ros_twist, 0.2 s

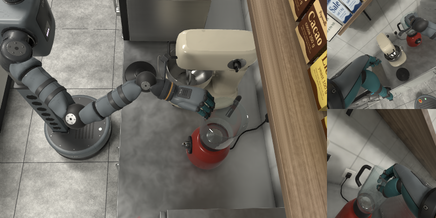R 677 -341 343, 59 -14 -80, 75 -27 60, 0, tips 16 38 123, 22 56 125, 6 49 123, -12 50 122, -27 58 109. L 322 -40 519, 0 0 -100, -100 0 0, 96, tips 15 12 123, 21 -106 124, 4 -106 125, -13 -107 122, -28 -104 102. Camera 484 -720 1181, 6 40 -91, 100 -2 5

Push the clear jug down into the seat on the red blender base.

right_twist: {linear: {x: -0.001, y: -0.007, z: -0.023}, angular: {x: 0.04, y: 0.02, z: 0.00}}
right_gripper: {position: 0.000}
right_thumb: {thumb_x: 0.000, thumb_y: 0.000, thumb_z: 0.000}
right_index: {index_x: 0.000, index_y: 0.000, index_z: 0.000}
right_middle: {middle_x: 0.000, middle_y: 0.000, middle_z: 0.000}
right_ring: {ring_x: 0.000, ring_y: 0.000, ring_z: 0.000}
right_little: {little_x: 0.000, little_y: 0.000, little_z: 0.000}
left_twist: {linear: {x: 0.000, y: 0.000, z: 0.000}, angular: {x: 0.00, y: 0.00, z: 0.00}}
left_gripper: {position: 0.096}
left_thumb: {thumb_x: 0.000, thumb_y: 0.000, thumb_z: 0.000}
left_index: {index_x: 0.000, index_y: 0.000, index_z: 0.000}
left_middle: {middle_x: 0.000, middle_y: 0.000, middle_z: 0.000}
left_ring: {ring_x: 0.000, ring_y: 0.000, ring_z: 0.000}
left_little: {little_x: 0.000, little_y: 0.000, little_z: 0.000}
